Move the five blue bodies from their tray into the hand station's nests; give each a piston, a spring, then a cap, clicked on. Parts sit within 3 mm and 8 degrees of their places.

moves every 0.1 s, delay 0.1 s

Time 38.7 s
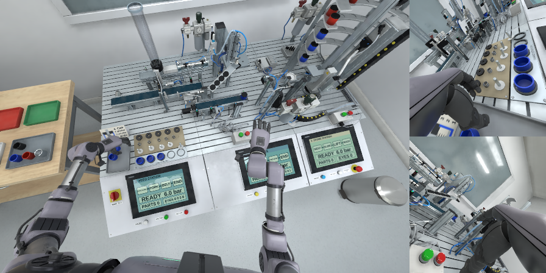C569 R562666322527580553511443581096t515488623i526605624m505606625r484606622l460602603e558649196 L373702315502600502439503421049t515485625i523421625m505421625r489460566l473462559e377623225

L465501507
L474502505
L481503503
L488503502
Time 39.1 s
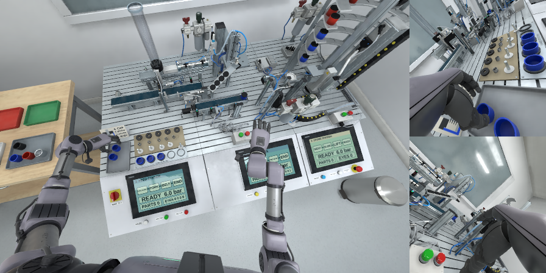C569 R562666322527580553511443581096t515488623i526605624m505606625r484606622l460602603e557649196 L361703317502600502439503421049t515485625i523421625m505421625r489460566l473462559e378621235

L494503501
hold
hold
hold
hold
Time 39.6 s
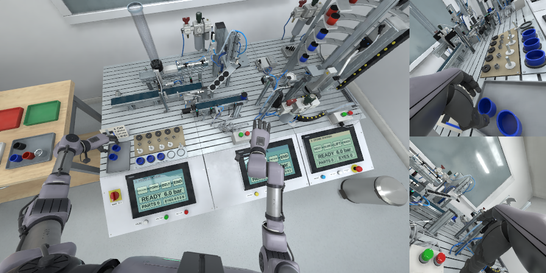C569 R562666322527580553511443581096t515488623i526605624m505606625r484606622l460602603e557649196 L359704317502600502439502421049t515485625i523421625m505421625r489460566l473462559e378621237

hold
L500506500500499500500
L500512501
L501513501
L500511501t500498500i500501500m500502500
